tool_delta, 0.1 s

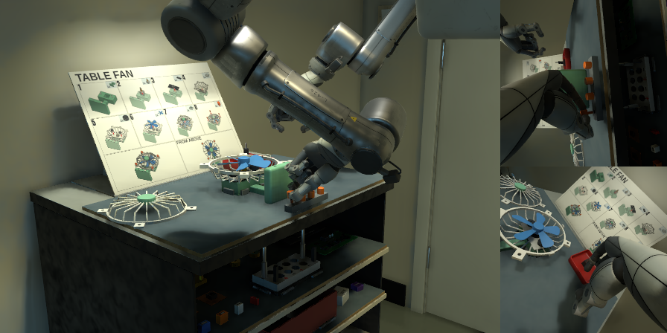R 97 233 1243, -1 100 0, -98 -1 22, 22, tips 15 24 122, 17 78 123, 7 47 80, -11 44 71. L 71 308 971, -73 68 -5, 7 0 -100, 2, tips 17 -37 122, 19 -63 124, 7 -47 73, -11 -45 65. Camera 346, 0 25 97, 100 2 0

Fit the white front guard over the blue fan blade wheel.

R500500500500500500501t500500500i500500500m500500500r500500500 L502500501500500500499t499498499i500503499m500500500r500500500
